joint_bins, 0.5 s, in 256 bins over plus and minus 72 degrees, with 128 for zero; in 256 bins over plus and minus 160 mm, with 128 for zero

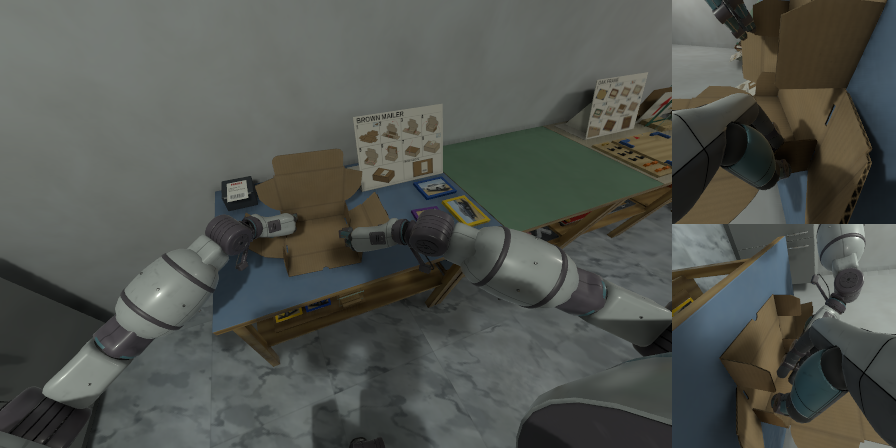R joints 34 60 -34 128 48 -35 -55, 609 -188 94, 77 0 -64, 1 100 0, 25, tips 21 35 153, 30 80 154, 6 81 154. L joints 52 36 -46 106 42 -39 -59, 754 45 52, 78 -1 -62, 0 100 -1, 0, tips 18 -49 152, 29 -66 155, 6 -66 153. Torso joints 484. Base. Head -13 48. Camera 187 -18 646, 65 -15 -75, -23 -97 0

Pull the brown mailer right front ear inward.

109 124 134 128 103 146 128 56 128 128 128 128 128 128 128 128 128 128 128 128 128 128 128 128 1 128 128 128 128 128 128 128 128 128 128 128 128 128 128 128
